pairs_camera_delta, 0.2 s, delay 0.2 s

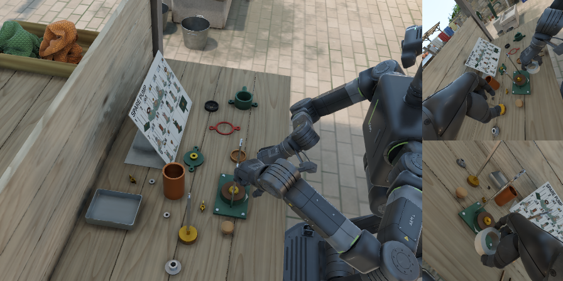R 191 124 1468, -6 63 77, -100 2 -10, 39, tips 15 9 124, 15 81 125, 6 45 63, -10 43 56, -22 42 51. L 113 131 1142, -9 64 76, 38 73 -57, 14, tips 15 -26 124, 15 -67 125, 7 -43 74, -10 -40 66, -22 -40 59. Base. Camera 2000, 6 -70 -71

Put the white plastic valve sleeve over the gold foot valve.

R: position x=-59 y=+25 z=-2 rotation rx=-0.2 ry=-1.2 rz=-0.8 grip=-15 thumb thumb_x=+1 thumb_y=+20 thumb_z=-2 index index_x=+2 index_y=-19 index_z=-3 middle middle_x=+0 middle_y=+0 middle_z=+0 ring ring_x=+0 ring_y=+0 ring_z=+0 little little_x=+0 little_y=+0 little_z=+0 | L: position x=-1 y=+1 z=+0 grip=-1 thumb thumb_x=+0 thumb_y=+0 thumb_z=+0 index index_x=+0 index_y=+0 index_z=+0 middle middle_x=+0 middle_y=+0 middle_z=+0 ring ring_x=+0 ring_y=+0 ring_z=+0 little little_x=+0 little_y=+0 little_z=+0 | base forward=+0 left=+0 turn_left=+0.0
